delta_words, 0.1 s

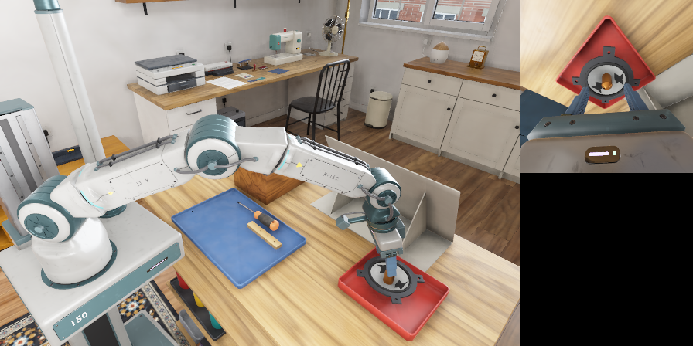R 309 601 557, 27 96 1, -2 0 100, 65. Base. Camera 718, 0 53 85, 100 0 0

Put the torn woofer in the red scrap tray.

R left 28 up 42 near 1 tipleft 3 open 24 B500500500
